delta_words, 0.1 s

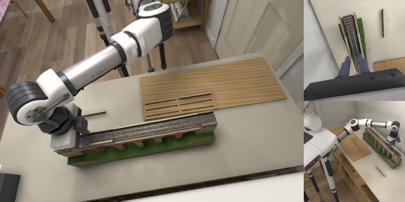R -261 475 145, -1 100 -1, -14 1 99, 25. Base. Camera 670, -10 87 48, 99 12 0

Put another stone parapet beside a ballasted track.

R left 24 up 1 away 41 tipaway 0 B500500500
